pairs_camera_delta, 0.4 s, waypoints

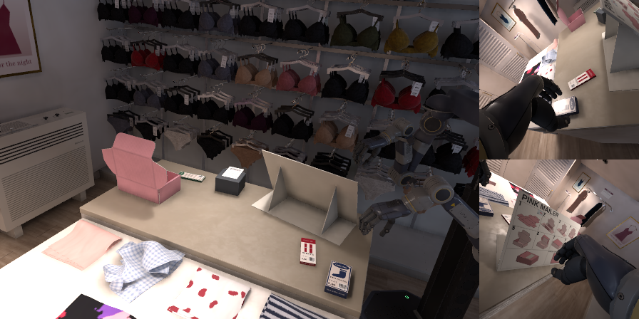R 530 16 1463, -40 87 30, -88 -26 -40, 15, tips 15 32 125, 21 62 125, 4 62 126, -12 63 122, -28 65 109. L 442 234 1121, -23 87 42, 96 27 -1, 51, tips 15 -14 124, 21 -80 126, 4 -80 126, -13 -80 122, -28 -83 110. Base. Camera 820, 7 -91 -41

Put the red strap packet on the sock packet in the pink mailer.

R: position x=+0 y=+0 z=+0 rotation rx=-0.1 ry=+0.0 rz=+0.0 grip=-1 thumb thumb_x=+0 thumb_y=+0 thumb_z=+0 index index_x=+0 index_y=+0 index_z=+0 middle middle_x=+0 middle_y=+0 middle_z=+0 ring ring_x=+0 ring_y=+0 ring_z=+0 little little_x=+0 little_y=+0 little_z=+0 | L: position x=-97 y=+9 z=+30 rotation rx=-0.9 ry=+3.3 rz=-3.9 grip=+38 thumb thumb_x=+0 thumb_y=+20 thumb_z=+0 index index_x=+0 index_y=-18 index_z=+0 middle middle_x=+0 middle_y=-20 middle_z=+0 ring ring_x=+0 ring_y=-18 ring_z=+0 little little_x=+0 little_y=-16 little_z=-5 | base forward=+0 left=+0 turn_left=+0.0
